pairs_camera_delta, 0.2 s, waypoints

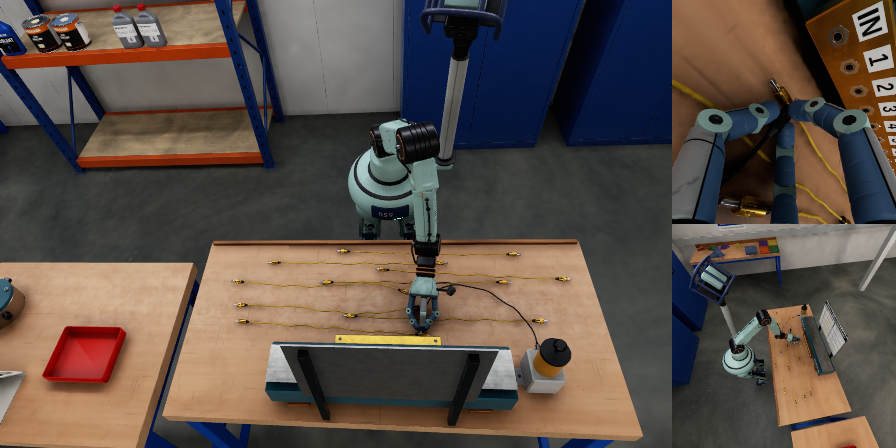R 263 312 1381, -9 99 -11, -93 -13 -33, 11, tips 0 -13 146, 11 6 146, -12 8 147. Base. Camera 1310, -10 -62 -78

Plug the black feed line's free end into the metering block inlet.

position x=+0 y=-3 z=-4 rotation rx=+0.1 ry=+0.0 rz=+0.0 grip=-11 thumb thumb_x=+0 thumb_y=+2 thumb_z=-1 index index_x=-4 index_y=-1 index_z=-1 middle middle_x=+4 middle_y=-3 middle_z=-2 | base forward=+0 left=+0 turn_left=+0.0
